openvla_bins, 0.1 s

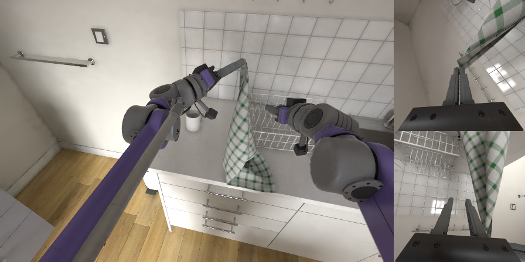R 241 -72 587, -2 -27 96, -100 1 -2, 30. L 119 -190 539, 80 -50 32, -27 16 95, 2. Camera 707, 0 -72 -69

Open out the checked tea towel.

132 131 121 128 128 128 97 128 128 128 128 128 128 0
